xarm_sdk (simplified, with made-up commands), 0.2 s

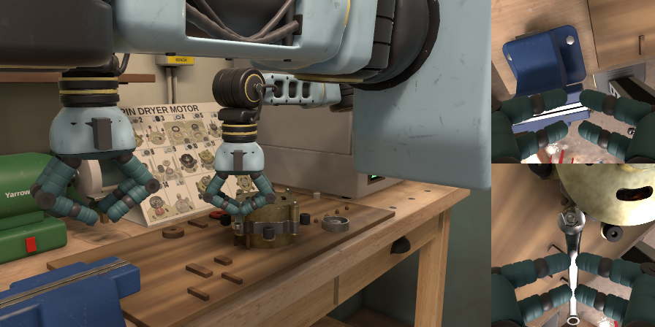R 368 42 91, 0 0 -100, -76 -65 0, 3, tips 19 -9 109, 19 10 109, -19 9 109, -19 -9 109. L 304 339 163, 0 0 -100, -25 -97 0, 10, tips 19 13 109, 19 -13 109, -19 -13 109, -19 13 109. Base. Camera -135 573 318, 67 -72 -18, -74 -68 0
right.set_servo_cartesian([367.8, 42.1, 91.0, -180.0, 0.0, -49.2])
right.set_gripper_position(23)
right.move_thumb(18.6, -9.3, 109.0)
right.move_index(18.6, 9.9, 109.2)
right.move_middle(-18.6, 8.6, 108.8)
right.move_ring(-18.6, -8.8, 109.0)
left.set_servo_cartesian([304.2, 338.5, 163.1, 179.8, -0.2, -14.8])
left.set_gripper_position(74)
left.move_thumb(18.5, 13.0, 108.8)
left.move_index(18.6, -12.9, 109.4)
left.move_middle(-18.6, -12.6, 109.0)
left.move_ring(-18.6, 13.1, 109.2)
base.move(0.0, 0.0, 0.0)

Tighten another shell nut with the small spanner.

right.set_servo_cartesian([370.2, 44.4, 91.5, -180.0, 0.0, -52.2])
right.set_gripper_position(0)
right.move_thumb(18.6, -3.3, 104.2)
right.move_index(18.6, 0.9, 102.9)
right.move_middle(-18.6, 0.5, 102.6)
right.move_ring(-18.6, 0.5, 100.2)
left.set_servo_cartesian([304.4, 338.7, 163.0, 179.9, -0.2, -14.8])
left.set_gripper_position(72)
left.move_thumb(18.5, 13.0, 108.9)
left.move_index(18.6, -13.2, 109.8)
left.move_middle(-18.6, -12.0, 108.4)
left.move_ring(-18.6, 12.6, 108.9)
base.move(0.0, 0.1, 0.0)
